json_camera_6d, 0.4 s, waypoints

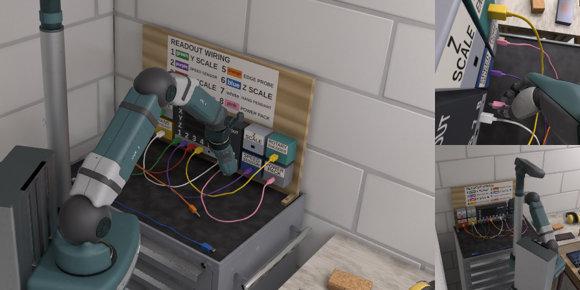R 19 67 2055, -16 21 96, 36 92 -15, 0, tips 16 36 125, 21 58 126, 5 40 64. Base. Camera 1118, 6 -87 -48
{"arm": {"position": [0.019, 0.067, 2.055], "rotation": [0.921, -0.321, 0.219, 0.356, 0.923, -0.146], "gripper": 0.000, "thumb": [0.016, 0.036, 0.125], "index": [0.021, 0.058, 0.126], "middle": [0.005, 0.040, 0.064]}, "base": [0.000, 0.000, 0.000]}

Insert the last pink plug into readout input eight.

{"arm": {"position": [0.022, 0.066, 2.056], "rotation": [0.920, -0.328, 0.217, 0.362, 0.921, -0.145], "gripper": 0.000, "thumb": [0.020, 0.052, 0.120], "index": [0.020, 0.046, 0.121], "middle": [0.005, 0.040, 0.064]}, "base": [0.000, 0.000, 0.000]}
